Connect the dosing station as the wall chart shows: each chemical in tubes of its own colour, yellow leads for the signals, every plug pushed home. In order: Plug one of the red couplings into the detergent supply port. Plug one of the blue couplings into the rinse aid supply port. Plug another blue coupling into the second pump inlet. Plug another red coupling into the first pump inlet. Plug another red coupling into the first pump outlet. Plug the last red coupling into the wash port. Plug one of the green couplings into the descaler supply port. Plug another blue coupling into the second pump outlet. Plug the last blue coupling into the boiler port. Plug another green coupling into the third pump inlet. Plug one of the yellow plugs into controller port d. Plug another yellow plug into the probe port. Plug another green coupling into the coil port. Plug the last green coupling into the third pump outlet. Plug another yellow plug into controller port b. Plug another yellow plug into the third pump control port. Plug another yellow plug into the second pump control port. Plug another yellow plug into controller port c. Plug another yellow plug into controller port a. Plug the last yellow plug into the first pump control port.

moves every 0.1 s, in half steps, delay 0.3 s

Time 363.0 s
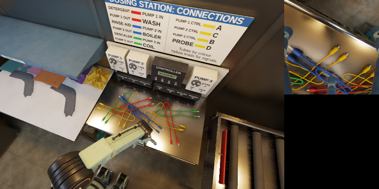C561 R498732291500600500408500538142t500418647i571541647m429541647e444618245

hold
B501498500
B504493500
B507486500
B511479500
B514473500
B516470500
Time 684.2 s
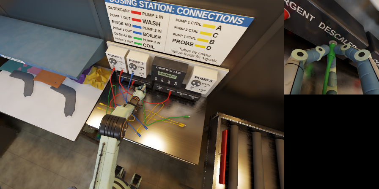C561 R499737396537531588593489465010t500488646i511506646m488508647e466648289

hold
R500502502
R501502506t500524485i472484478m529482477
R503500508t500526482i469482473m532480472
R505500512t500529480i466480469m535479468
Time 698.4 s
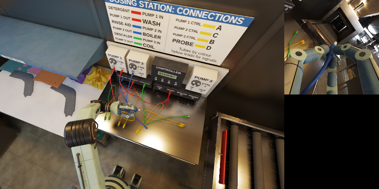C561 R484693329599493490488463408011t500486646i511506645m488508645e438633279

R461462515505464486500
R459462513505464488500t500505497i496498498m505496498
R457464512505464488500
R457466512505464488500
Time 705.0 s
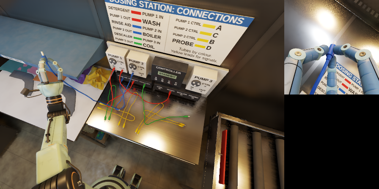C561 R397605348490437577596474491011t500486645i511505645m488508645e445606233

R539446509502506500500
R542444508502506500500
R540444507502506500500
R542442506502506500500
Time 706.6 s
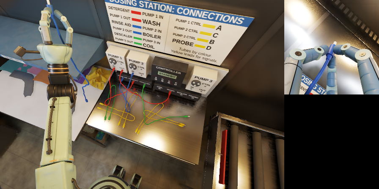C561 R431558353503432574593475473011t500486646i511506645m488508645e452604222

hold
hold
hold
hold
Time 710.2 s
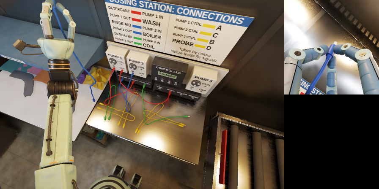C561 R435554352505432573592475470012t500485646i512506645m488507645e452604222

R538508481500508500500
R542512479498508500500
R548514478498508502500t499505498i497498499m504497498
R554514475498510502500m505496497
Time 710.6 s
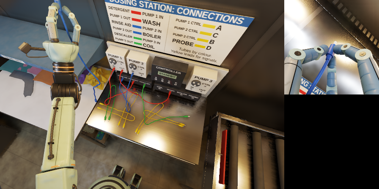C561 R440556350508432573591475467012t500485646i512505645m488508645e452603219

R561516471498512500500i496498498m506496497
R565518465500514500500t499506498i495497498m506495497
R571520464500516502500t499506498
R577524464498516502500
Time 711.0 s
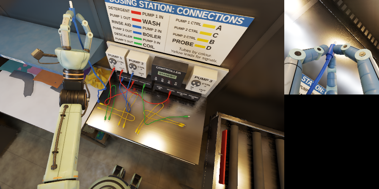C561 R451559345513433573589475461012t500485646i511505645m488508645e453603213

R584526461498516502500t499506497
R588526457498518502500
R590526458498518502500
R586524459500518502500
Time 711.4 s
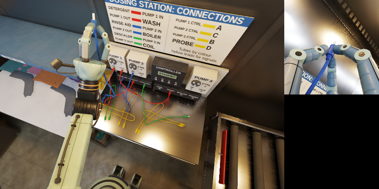C561 R467563337521433572584475452011t500486646i511505646m488508646e451603205

R586524459500518504500
R590522458498518504500
R590522458498518502500
R590526458500518502500
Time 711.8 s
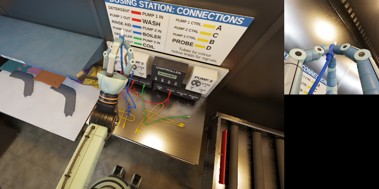C561 R486569328530434569578474443011t500486646i511505646m488508646e446604200

R592526462500518502500
R589524463498516502500
R587526463498516502500
R579526463500518502500
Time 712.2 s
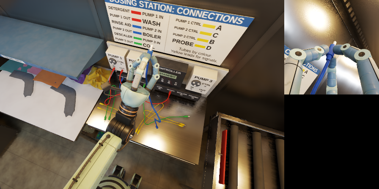C561 R506575318539435566570474434011t500486646i511505646m488508646e440604201

R573522468500516502500
R569518472500514502500
R563516473500514502500
R559518473500512502500t499505498i496498498m507495496
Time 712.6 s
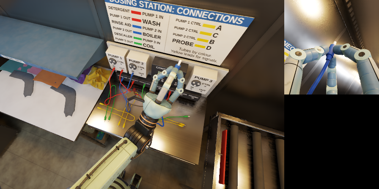C561 R525580309547437562562474426011t500486646i511505646m488508646e438603207

R552516476500510502500
R548514478500510500500
R538512483500508500500
R533510485500508502500
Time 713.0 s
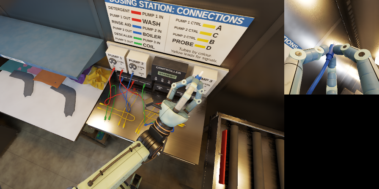C561 R539584303553437557555474421011t500486646i511505645m488508646e441603213

R525506488
R519506490500504500500
R513504493500504500500
R508502495
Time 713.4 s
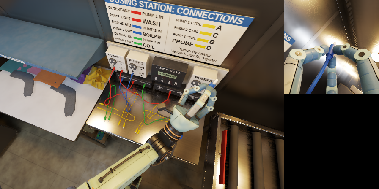C561 R548587299556438554550474418011t500486646i511505645m488508646e444603216

hold
hold
hold
hold
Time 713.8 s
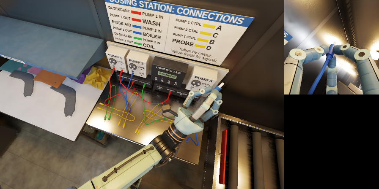C561 R551588297558438553549474417011t500486646i511505645m488508646e445603218

hold
hold
hold
hold
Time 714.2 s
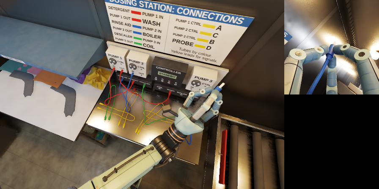C561 R552588297558438553548474417011t500486646i511505645m488508646e445603218

hold
hold
hold
hold
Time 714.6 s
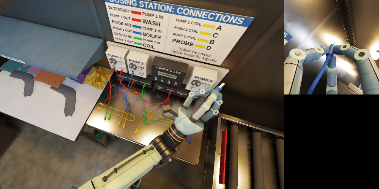C561 R551588297558438553548474417011t500486646i511505645m488508646e445603218

hold
hold
hold
R500508502
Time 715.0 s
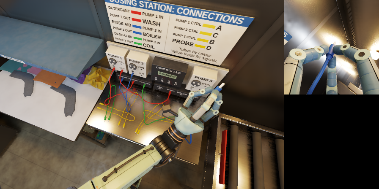C561 R551588297558438553548474417011t500485646i511505645m488508646e445603218

R497516506498498502500
R497526512
R495536516498496504500
R490552523496494506500
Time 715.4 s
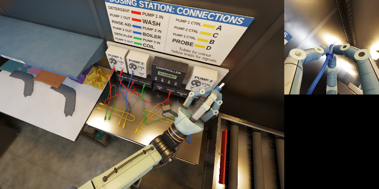C561 R551589297558438553548474417011t500485646i510505645m488508646e445603218

R485566531494494505500
R483574537491494507500
R480574540491492507500
R476572542491492507500
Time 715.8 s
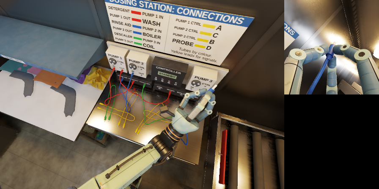C561 R550597300558441556552473419011t500485646i510505645m488508646e447603219

R474568544491492507500
R470564546491492507500
R468562549489492507500
R469558552489492507500
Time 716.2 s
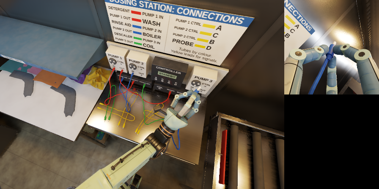C561 R546613309558448562557472423011t500485646i511505645m488508645e451604221

R467560553489492507500
R468560551489492507500t499506497i497499498m506494496
R466560551489492507500
R465556553489492509500
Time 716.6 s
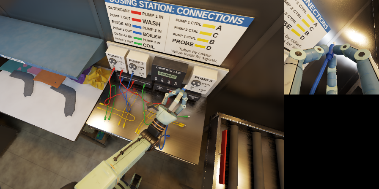C561 R539627320557455569563470428011t500486646i511505645m488508645e455604225

R465556553489492509500
R466556551487492507500
R466556551487492507500
R463558553487492509500
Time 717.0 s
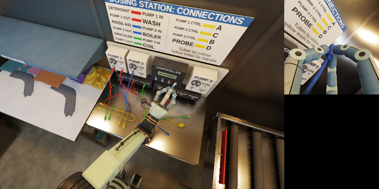C561 R531641332556464575568468434011t500486646i511505645m488508645e458606231

R464556551487490511500
R462554549487488513500
R462554547487488515500
R464554547489486517500
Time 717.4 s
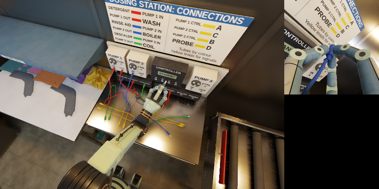C561 R523654344553475581574467441011t500486646i511505645m488508645e460608239

R464554547489486517500
R464556549488486519500
R462556549488484521500
R460558549486486521500
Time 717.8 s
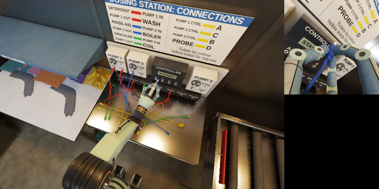C561 R515666355548488587582471451011t500486646i511505645m488508645e461611245

R460558549484488521500
R462556549482488521500
R462556549480488518500
R466554549479490514500
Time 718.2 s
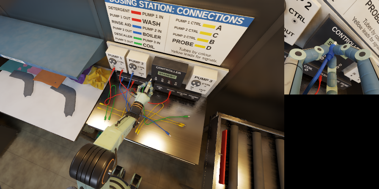C561 R506679366539502592590480462011t500486646i511505645m488508645e462614252

R468554551479492512500
R471552554479492510500
R475548552481492508500
R480542546485494507500
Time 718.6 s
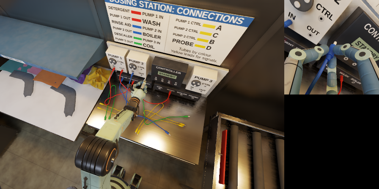C561 R498692377530520593595488472011t500486646i511505645m488508645e462618259

R485536539488496503500
R489526529492496499500
R492518521494498497500t499506497i497500499
R497508512
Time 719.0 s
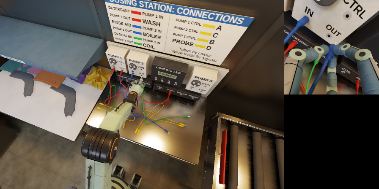C561 R492704388524535591597491478011t500486646i511505645m488508645e463624268

hold
hold
hold
hold
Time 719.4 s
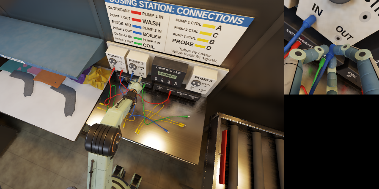C561 R490708393523539589597489480011t500486646i511506645m488508645e462627272

hold
hold
hold
R505500506504498498500
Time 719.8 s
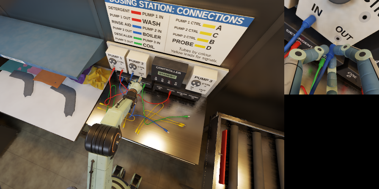C561 R491708393523539589597489480011t500486646i511506645m488508645e462627272

R511502513508496499500
R507502511506498499500
hold
hold
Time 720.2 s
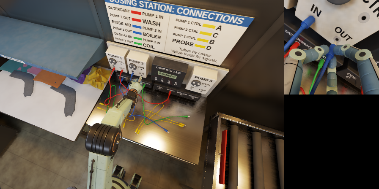C561 R491708394523537590597488480011t500486646i511506645m488508645e463628272

hold
hold
Ri498498499
hold
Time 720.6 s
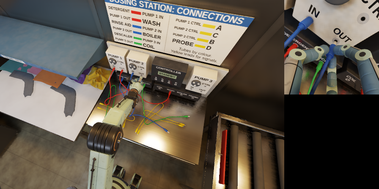C561 R492708395522535591597488481011t500486646i511506645m488508645e464629274

hold
hold
hold
hold
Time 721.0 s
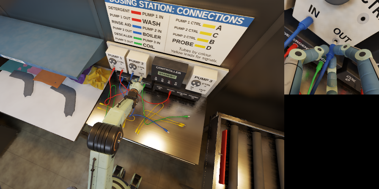C561 R492708395522535591597488481011t500486646i511505645m488508645e464629274

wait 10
Rt499505498m507493496
hold
hold
hold
hold
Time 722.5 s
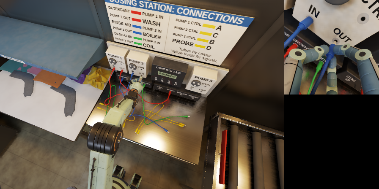C561 R492708395522535591597488481011t500486646i511505645m488508645e464629274

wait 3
Rt499506497i497500499
hold
hold
R502500500
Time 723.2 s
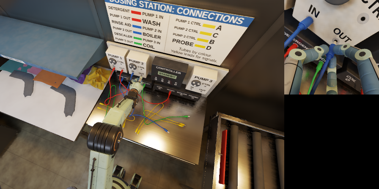C561 R492708395522535591597488481011t500486646i511505645m488508645e464629274

hold
R502498502
R502498504
hold
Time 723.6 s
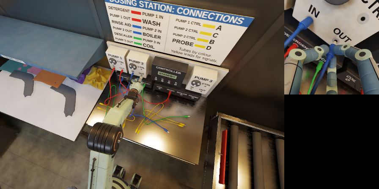C561 R492708395522535591597488481011t500486646i511506645m488508645e464629274

R502498504
R504498504
hold
R500500502
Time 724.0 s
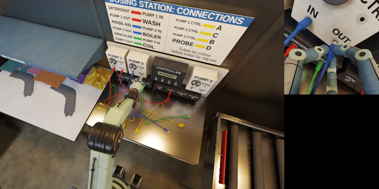C561 R492708396522535591597488481011t500486646i511506645m488508645e464629274

hold
Rt500503498i500501500m504495497
hold
hold
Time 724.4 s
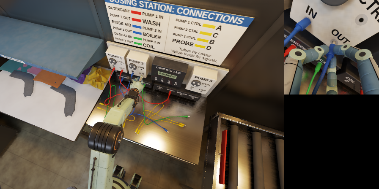C561 R493707396522535591597488481011t500486646i511506645m488508645e464630274

R502500502i499500500
R502502504
R502502504
R501500506
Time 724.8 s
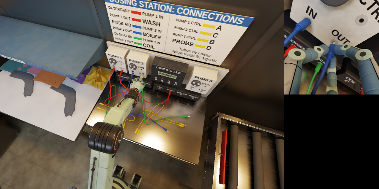C561 R493707396522535591597488481012t500485645i512506645m488508645e464630274

Ri498498499m505496497
R502500504t499505499i497498499m505495497
Rt499506498i496497498m506495496
Rm506495497
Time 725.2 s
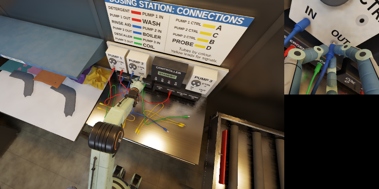C561 R493708397522535591597488481012t500485645i511506645m488507645e464630275

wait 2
Rt499510495i491494495m511492493
Rt499520489i479487485m523485483
Rt499529480i469482472m533480470
Rt499529480i469482472
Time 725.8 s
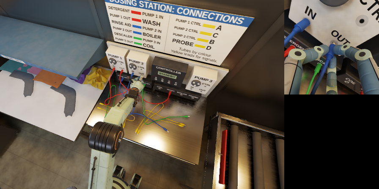C561 R493708397522535591597488481011t500485646i511506645m488507645e464630275

R502502502t499528480m532479470
Rt499528481
Rt499528481
hold
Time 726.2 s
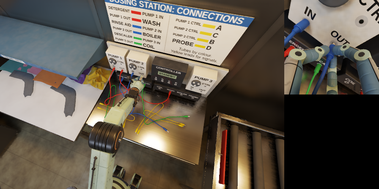C561 R493707397522535591597488481008t500487645i509505644m490508644e464630275

R502502504
R503502508
R503502512
R505502516
R506502519
R508502519
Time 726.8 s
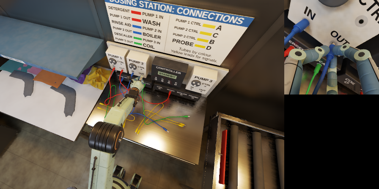C561 R493707398522535591597488481008t500487645i509505644m490508644e464631275

R510502523
R510502525i469483471m532481471
R510502527
hold
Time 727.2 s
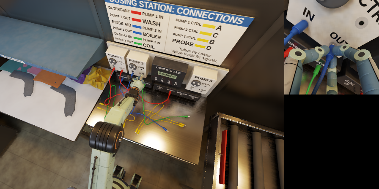C561 R493707399522535591597488481008t500487645i509505644m489507644e464632276

hold
hold
hold
hold
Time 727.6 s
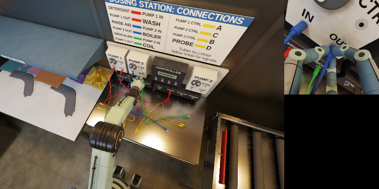C561 R494707400522535591597488481008t500487645i508505643m489507644e465632276

hold
R505504510
R504504504t500523486i475485480m528484479
R502504502t500518490i480489486m521487485
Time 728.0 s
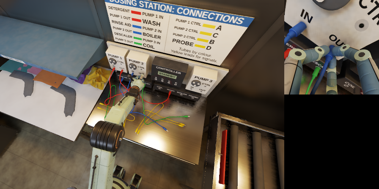C561 R494707400522535591597488481008t500487645i508505643m489507644e465632277

R502502500t500512494i487493492m514491492
R502502498t500509496i490495494m510493494
R500502498t500507497i493497496m508494496
Rt500506498i494498498m506495497
